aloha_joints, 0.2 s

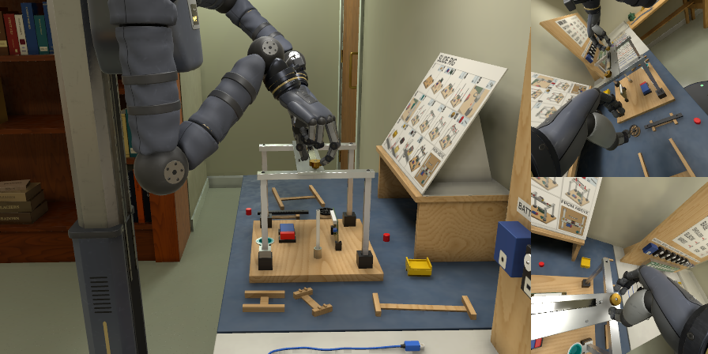R joints -1 5 -39 133 -35 -113 56, 363 -114 1085, -1 0 -100, 83 -56 -1, 32, tips 15 23 124, 24 70 126, 6 70 126, -10 40 65, -22 40 59. L joints 81 77 -122 112 131 -31 -88, 358 264 1042, 2 -14 -99, -14 98 -14, 33, tips 15 -23 124, 23 -70 125, 6 -71 125, -10 -40 66, -22 -39 59. Torso joints 934. Base. Camera 251 -1112 1362, 1 95 -30, 100 -2 -2
[1.415, 1.342, -2.126, 1.948, 2.293, -0.547, -1.533, 0.34, 0.015, -0.023, 0.124, 0.023, -0.070, 0.125, 0.006, -0.071, 0.125, -0.010, -0.040, 0.066, -0.022, -0.039, 0.059, -0.023, 0.087, -0.686, 2.313, -0.609, -1.966, 0.971, 0.33, 0.015, 0.023, 0.124, 0.024, 0.070, 0.126, 0.006, 0.070, 0.126, -0.010, 0.040, 0.065, -0.022, 0.040, 0.059, 0.934, 0.000, 0.000, 0.000]

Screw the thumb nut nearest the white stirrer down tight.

[1.417, 1.341, -2.128, 1.951, 2.288, -0.544, -1.527, 0.34, 0.015, -0.023, 0.124, 0.023, -0.070, 0.125, 0.006, -0.071, 0.125, -0.010, -0.040, 0.066, -0.021, -0.039, 0.059, -0.044, 0.220, -0.654, 2.393, -0.387, -1.817, 0.805, 0.33, 0.015, 0.024, 0.124, 0.024, 0.070, 0.126, 0.006, 0.070, 0.126, -0.010, 0.040, 0.065, -0.021, 0.039, 0.059, 0.934, 0.000, 0.000, 0.000]
